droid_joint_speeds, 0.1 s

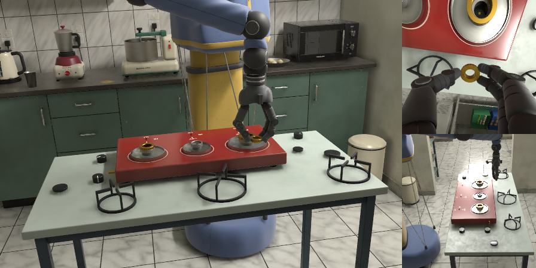R joints 89 40 -107 88 -73 -1 57, 831 -301 145, 0 0 -100, 16 99 0, 34, tips 0 -29 176, 15 28 178, -15 29 178. Torso joints 868. Base. Camera 1953 -949 632, -87 35 -34, 39 92 -5

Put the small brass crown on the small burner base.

[0.01, 0.26, -0.04, 0.34, 0.00, -0.13, -0.20, 0.87, 0.000, 0.000, 0.000, 0.000, 0.000, 0.000, 0.000, 0.000, 0.000, 0.000, 0.000, 0.000, 0.00]
